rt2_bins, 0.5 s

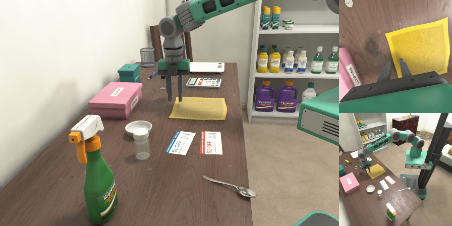R 625 273 42, 0 0 -100, -70 -71 0, 28. Camera -198 844 453, 76 -50 -43, -57 -82 -4

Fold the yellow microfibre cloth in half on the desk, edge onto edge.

0 128 128 107 128 128 128 189
